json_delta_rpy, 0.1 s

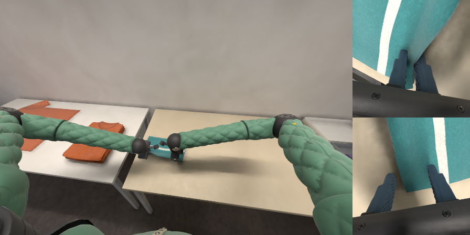R 559 69 47, 20 0 -98, 98 1 20, 48. L 582 268 18, 41 -1 -91, -91 0 -41, 14. Base. Camera 147 15 744, 75 10 -66, 13 -99 0

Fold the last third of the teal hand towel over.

{"right": {"position": {"x": 0.2, "y": 0.0, "z": 0.8}, "rotation": {"roll": -0.1, "pitch": 0.6, "yaw": 0.0}}, "left": {"grip": 0.06}}
